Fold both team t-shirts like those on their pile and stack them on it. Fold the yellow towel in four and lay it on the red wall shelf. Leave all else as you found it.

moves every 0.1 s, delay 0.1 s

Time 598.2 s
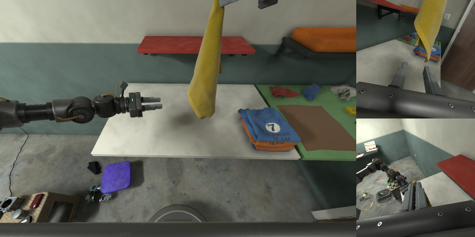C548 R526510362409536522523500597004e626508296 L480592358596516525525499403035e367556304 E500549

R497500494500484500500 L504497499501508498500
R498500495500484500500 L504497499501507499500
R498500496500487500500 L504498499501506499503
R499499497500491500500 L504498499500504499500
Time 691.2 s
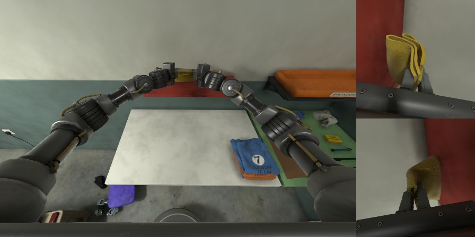C548 R521592427464528589497595469009e592589319 L498591430537529588503405530010e421579326 E500549

R502503516495501500500 L502504515494500500500
R501502508 L501501507
L500501502
R500500500499500500500
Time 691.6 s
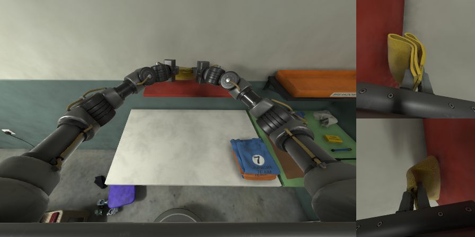C548 R521593432464532588497593465009e586584322 L498592435537534586503407536010e428575328 E500549

hold
R500500500
hold
hold
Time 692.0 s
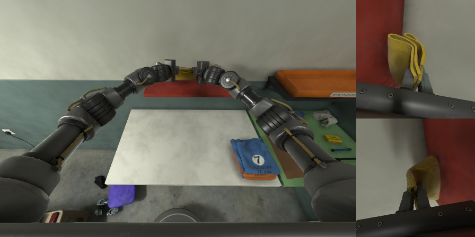C548 R521593432464533587497593464009e586584323 L498592435537534586503407536010e428575328 E500549

hold
R501501502 L499501501
R501502505499500500500 L499502503499500500500
R500505508498500500500 L499505506498500500500
R500507508 L499507508
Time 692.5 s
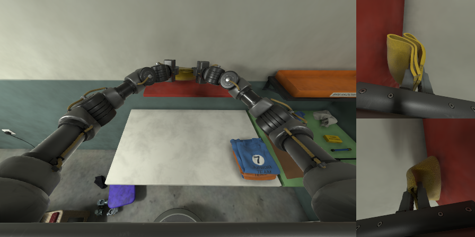C548 R521593433464533587497593464009e586584323 L498593436537534586503407536010e429575329 E500549

R500509507497500500500 L499510507497500501500
R500510504497500500500 L499511505497500501500
R501510500495500500500 L499510499496500500500
R501510495495500501500 L499511493495499500500
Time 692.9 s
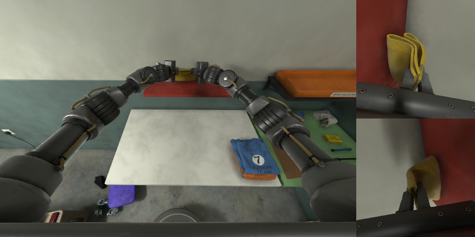C548 R521596436464535586497592461009e583583324 L498596438537537585503408539010e433573329 E500549

R501509491494500501500 L499510490494499501500
R501509489495500500500 L500509490494500501500
R501507489495501500500 L500507489
R501507489496500500500 L500507489496500500500
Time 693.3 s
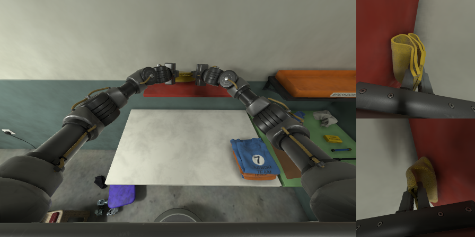C548 R521600433463540584497590456009e583584324 L498600436536543583504410544010e432574329 E500549

R501507490496500500500 L500507489496500500500e493501499
R501507490497500500500 L500506489496500500500e494500500
R501507490497500500500 L499506489497500500500
R501507490497500501500 L499506489497500500500
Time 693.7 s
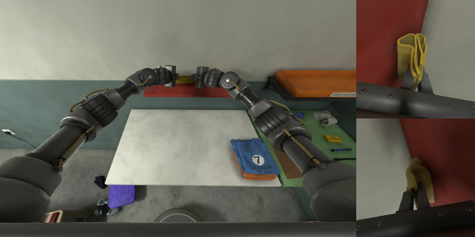C548 R522603429463544582497588452009e585586322 L498603431536546581504412548010e429576328 E500549

R500506490 L499506490
R500508489498500500500 L500507490
R500509489 L500508490
R500508490 L500509489499500500500
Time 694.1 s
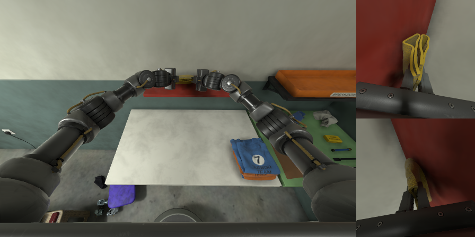C548 R521605426463545581496587450009e587588321 L498605428536548580504413550010e427578327 E500549

R500508491 L500509490
R500509492 L500509491
R501510493500500500500 L500509493500500500500
R501510494501501500500 L499510494501500500500
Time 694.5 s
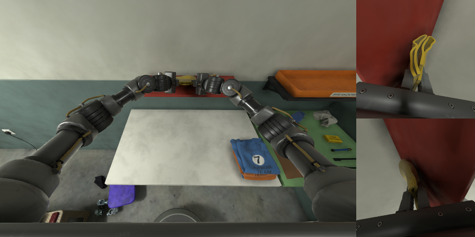C548 R521608422463546581496586450009e589591319 L498608424536548580504414550010e424581326 E500549

R501509496 L499508496
R500507498501500500500 L499506498
L499503499500500500500
R501502499 L499502500
